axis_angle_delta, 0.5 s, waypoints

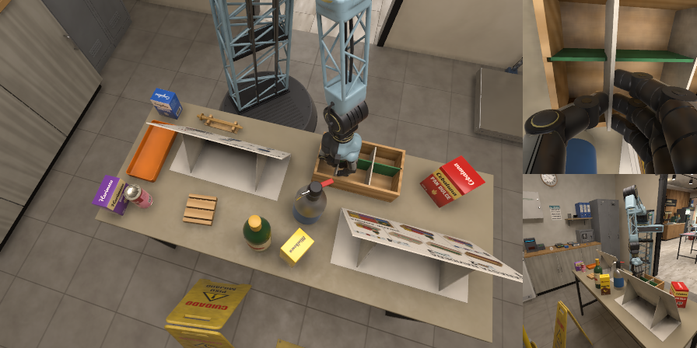R 676 -76 101, 10 10 -99, 70 70 14, 0, tips 0 -12 175, 30 9 178, 0 9 178, -30 9 178. Camera 937 -462 1003, -36 15 -92, 46 89 -4

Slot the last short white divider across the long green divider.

position: 0.0 0.0 -2.5; rotation: -0.49 -0.86 0.14 0.1; gripper: 0.0; thumb: 0.0 2.4 -1.3; index: 0.0 -1.4 -0.6; middle: 0.0 -1.4 -0.6; ring: 0.0 -1.4 -0.6
